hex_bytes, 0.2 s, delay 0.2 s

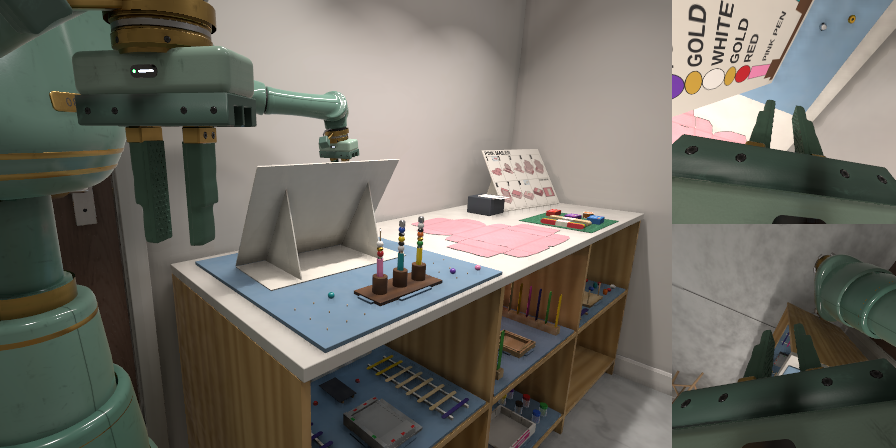R -118 68 287, 0 100 0, -98 0 20, 26. L 19 138 1158, 12 98 15, -79 0 62, 23. Base. Camera 1142, 0 23 97, 100 0 0

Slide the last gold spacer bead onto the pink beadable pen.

800800800800800800C4680F80F816800800800CAE800800800
